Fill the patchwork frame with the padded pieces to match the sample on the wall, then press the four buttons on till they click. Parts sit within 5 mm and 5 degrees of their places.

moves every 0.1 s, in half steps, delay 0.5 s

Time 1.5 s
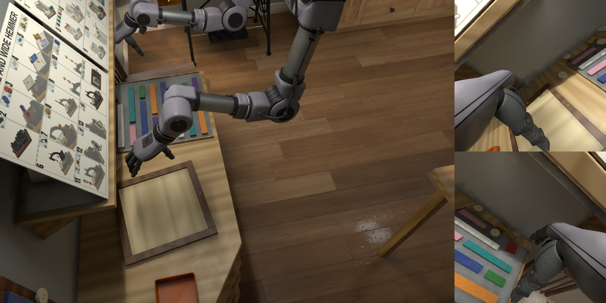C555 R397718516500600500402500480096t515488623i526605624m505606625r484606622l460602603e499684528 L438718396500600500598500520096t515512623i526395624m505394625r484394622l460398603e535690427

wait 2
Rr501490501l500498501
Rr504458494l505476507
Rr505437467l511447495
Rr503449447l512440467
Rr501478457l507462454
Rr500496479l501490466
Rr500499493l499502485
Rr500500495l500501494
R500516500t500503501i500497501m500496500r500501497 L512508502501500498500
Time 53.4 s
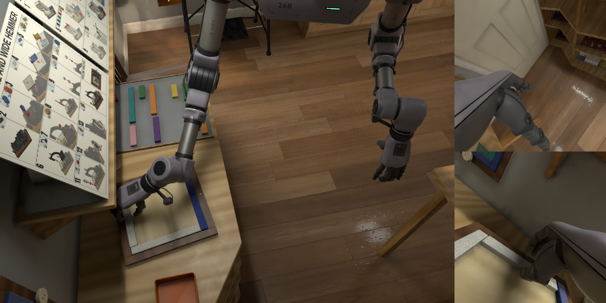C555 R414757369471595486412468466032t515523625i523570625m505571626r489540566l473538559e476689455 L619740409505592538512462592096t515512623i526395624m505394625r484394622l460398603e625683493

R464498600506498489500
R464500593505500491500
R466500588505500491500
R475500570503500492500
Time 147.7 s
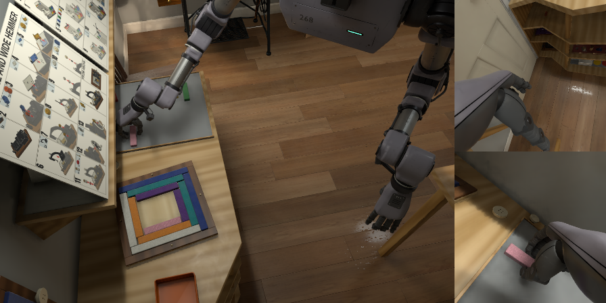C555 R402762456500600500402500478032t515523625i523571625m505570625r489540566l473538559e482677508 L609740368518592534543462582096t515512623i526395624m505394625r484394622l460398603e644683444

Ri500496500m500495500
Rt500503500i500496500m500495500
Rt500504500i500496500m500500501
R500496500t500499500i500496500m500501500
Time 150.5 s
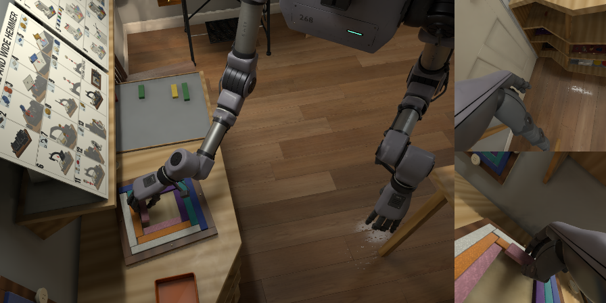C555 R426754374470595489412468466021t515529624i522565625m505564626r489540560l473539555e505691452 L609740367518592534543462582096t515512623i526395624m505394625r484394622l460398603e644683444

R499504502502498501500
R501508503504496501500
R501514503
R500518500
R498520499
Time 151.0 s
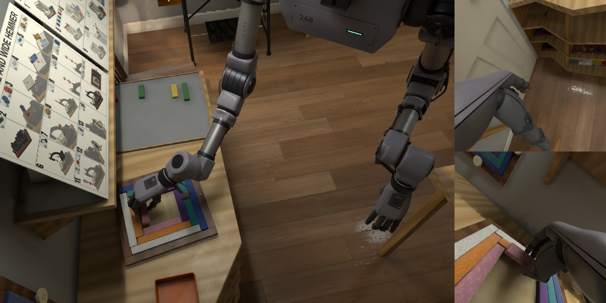C555 R427755373469594489412467466021t515529624i522565625m505564626r489540560l473539555e504691451 L609740368518592534543462582096t515512623i526395624m505394625r484394622l460398603e644683444

R496518499
R496514499
R496508499t500503499m500498499r500501499
Rt500501500i500499500m500499500r500501500
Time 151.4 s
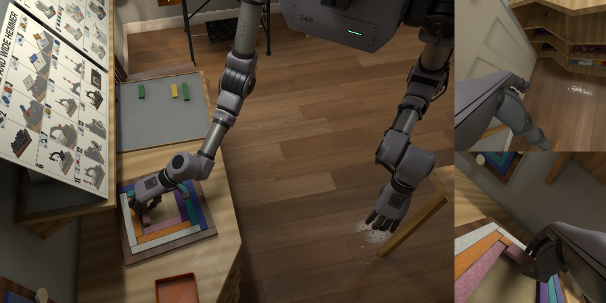C555 R427757374469594490413467463021t515529624i522565625m505564626r489540560l473539555e504690451 L609740368518592534543461582096t515512623i526395624m505394625r484394622l460398603e644683444

Rt500499500i500501500m500501500r500499500
Rr500499501
Rt500499500i500502500m500501500
Rt500499500m500501500
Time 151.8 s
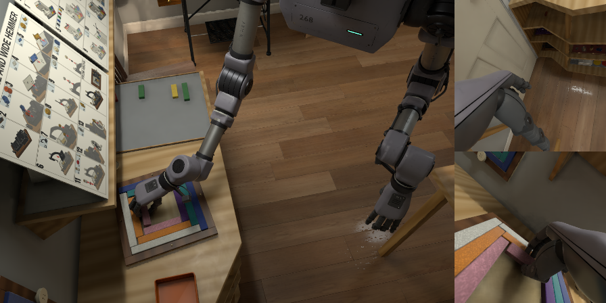C555 R426761373469594490413467463021t515529624i522565625m505564626r489540560l473539555e502690450 L609740368518592534543462582096t515512623i526395624m505394625r484394622l460398603e644683444

Rt500497500i500503500m500503500
Rt500496500m500504500
hold
Rt500497500
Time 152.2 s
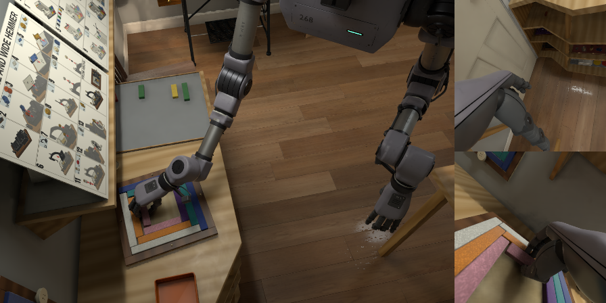C555 R426761373469594490413467463023t515527624i522566625m505565626r489540560l473539555e501690449 L609740368518592534543462582096t515512623i526395624m505394625r484394622l460398603e644683444

R498502499
R487498495t500497500
R477496492
R477496492
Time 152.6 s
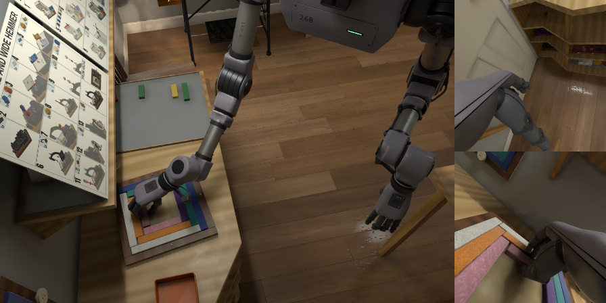C555 R426761373469594490413467463028t515526624i522569625m505568626r489540561l473539555e501690449 L609740368518592534543462582096t515512623i526395624m505394625r484394622l460398603e644683444

R489498496t500501500m500501500r500500502l500500502
R508500503
R519498507t501505500r500500501
R519488507
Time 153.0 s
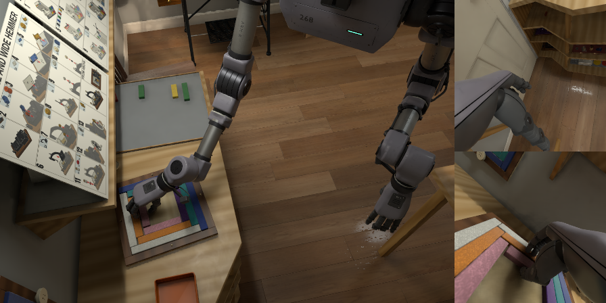C555 R424761373469594490413467463032t515523624i522570625m505570626r489540561l473539555e500689449 L609740368518592534543462582096t515512623i526395624m505394625r484394622l460398603e644683444

R511478504t500501500i500501500r500500502l500499501
R504484501l500499502
Rt500499500r500500503l500499502
Rl500500502
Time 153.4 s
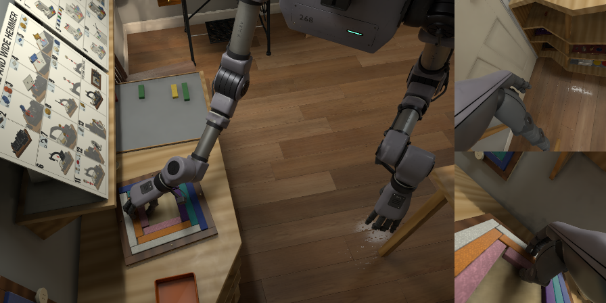C555 R423760372469594490413467463033t515522624i522570625m505571626r489540562l473539556e499689448 L609740368518592534543462582096t515512623i526395624m505394625r484394622l460398603e644683444

hold
R501498503500498500500
R502486513500492500500
R503478527501484498500
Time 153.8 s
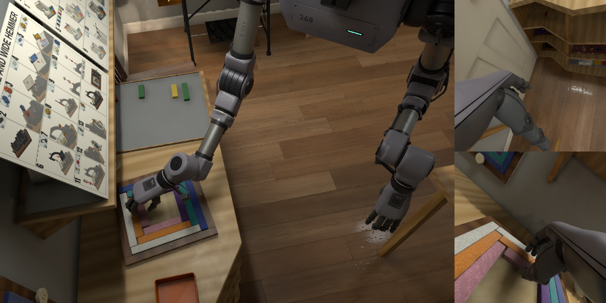C555 R425757373469594490413467463032t515524624i523570625m505571626r489540565l473538558e502690450 L609740368518592534543462582096t515512623i526395624m505394625r484394622l460398603e644683444

R505478544501474496500
R508484556503468497500
R508492560503466497500
R508496560501464496500
R508498560501464496500
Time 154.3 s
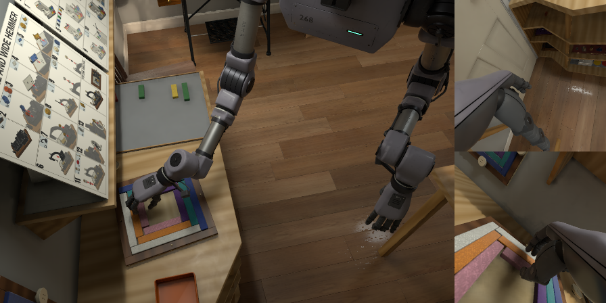C555 R426755375470595488414468460032t515523624i523570625m505571626r489540566l473538559e503691453 L609740367518592534543462582096t515512623i526395624m505394625r484394622l460398603e644683444

R508500560503464497500
R508500560503464497500
R508500560503464497500
R508500560503464497500
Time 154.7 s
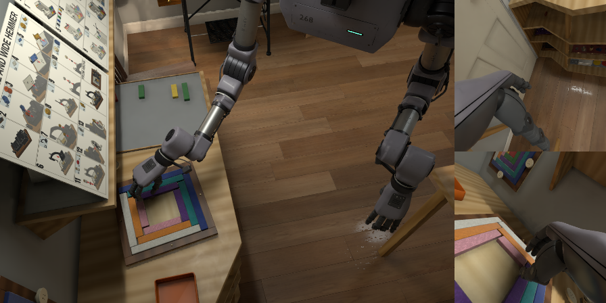C555 R428752387476596484426471440032t515523624i523570625m505571626r489540566l473538559e505693469 L609740367518592534543461582096t515512623i526395624m505394625r484394622l460398603e644683444

R509502558503464497500
R508502560503464497500
R508500560503464497500
R508500560505464498500
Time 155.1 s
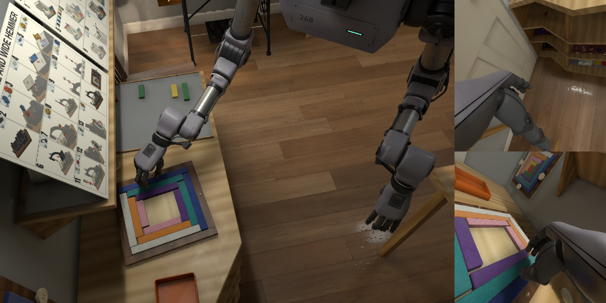C555 R430752400483596479444473421032t515523624i523570625m505571626r489540566l473538559e502691487 L609740368518592534543461582096t515512623i526395624m505394625r484394622l460398603e644683444

R508500560505464498500
R508500560505464498500
R508500560505464498500
R508500560505464498500
